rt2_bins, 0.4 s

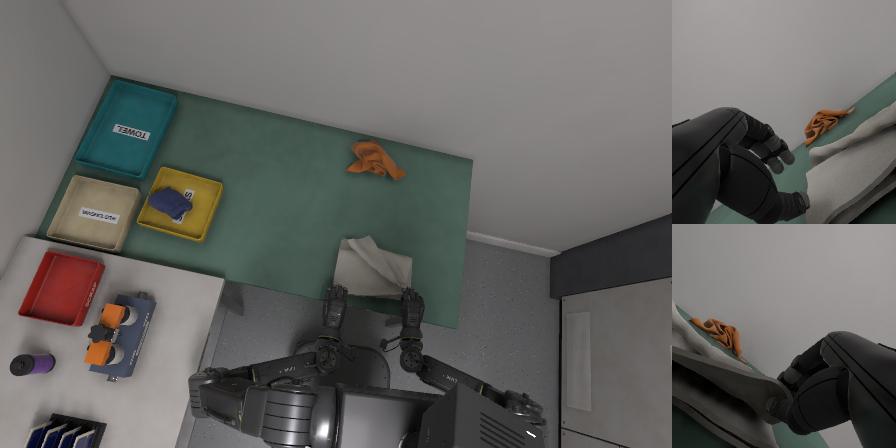R 383 -93 42, 74 6 -67, 67 0 74, 0, tips 14 36 103, 17 49 106, 2 48 106, -11 41 103, -23 44 92. L 347 103 72, 68 -9 -73, -73 2 -68, 26, tips 13 -20 104, 18 -59 105, 3 -59 105, -11 -59 102, -23 -61 92. Base. Camera 189 228 1213, 31 -7 -95, 12 -99 11

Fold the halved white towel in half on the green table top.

0 128 128 128 128 128 128 255 128 128 128 128 128 128 128 128 128 128 128 128 128 128 128 149 141 148 128 155 116 173 128 128 128 128 128 128 128 128 128 128 128 128 128 128 128 128 128 128
